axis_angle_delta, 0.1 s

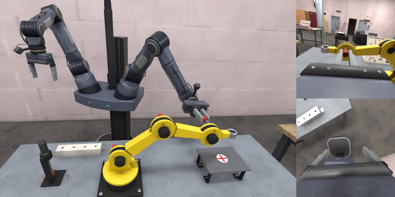R 381 -171 309, 0 0 -100, 0 -100 0, 110. L 422 624 242, 94 34 1, 34 -94 5, 17. Base. Camera 1002 503 593, -87 -18 -45, -23 97 5

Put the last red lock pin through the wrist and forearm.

right position: 0.0 0.0 0.0; rotation: -0.01 1.00 -0.02 0.1
left position: 1.3 0.4 0.1; gripper: 0.0
base: 0.0 0.0 0.0
